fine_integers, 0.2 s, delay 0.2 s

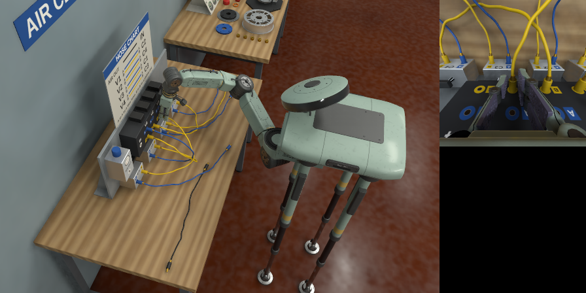R 773 -43 184, 21 0 -98, -1 100 0, 21. Base. Camera 216 1169 1528, 15 -63 -76, -96 -28 4
77289,-4285,18388,-206,29303,-1,2059,0,0,0

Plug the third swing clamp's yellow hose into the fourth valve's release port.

77028,-4326,18891,-202,29290,-8,2678,-11,0,0
